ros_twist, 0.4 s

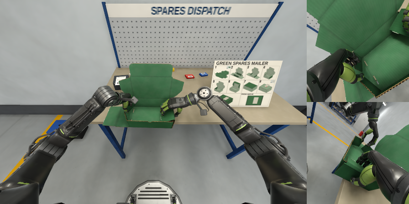R 473 -90 54, 2 29 -96, 5 95 29, 54, tips 15 13 124, 21 81 126, 4 83 126, -12 79 122, -28 81 109. L 505 146 81, 5 -1 -100, -99 15 -5, 37, tips 15 -21 124, 21 -73 126, 4 -73 125, -13 -72 122, -28 -75 109. Base. Head 0 45. Camera 104 0 533, 70 0 -71, 0 -100 0

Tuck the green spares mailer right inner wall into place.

right_twist: {linear: {x: -0.001, y: -0.011, z: -0.022}, angular: {x: -0.29, y: 0.03, z: -0.02}}
right_gripper: {position: 0.040}
right_thumb: {thumb_x: -0.002, thumb_y: 0.011, thumb_z: -0.002}
right_index: {index_x: 0.001, index_y: -0.013, index_z: -0.002}
right_middle: {middle_x: 0.000, middle_y: -0.013, middle_z: -0.003}
right_ring: {ring_x: 0.000, ring_y: -0.009, ring_z: 0.000}
right_little: {little_x: 0.000, little_y: -0.010, little_z: 0.000}
left_twist: {linear: {x: 0.000, y: 0.000, z: 0.000}, angular: {x: 0.00, y: 0.00, z: 0.00}}
left_gripper: {position: 0.037}
left_thumb: {thumb_x: 0.000, thumb_y: 0.000, thumb_z: 0.000}
left_index: {index_x: 0.000, index_y: 0.000, index_z: 0.000}
left_middle: {middle_x: 0.000, middle_y: 0.000, middle_z: 0.000}
left_ring: {ring_x: 0.003, ring_y: -0.004, ring_z: 0.000}
left_little: {little_x: 0.000, little_y: 0.000, little_z: 0.000}
cmd_vel: {linear: {x: 0.000, y: 0.000}, angular: {z: 0.000}}
head: {pan: 0.00, tilt: 0.00}
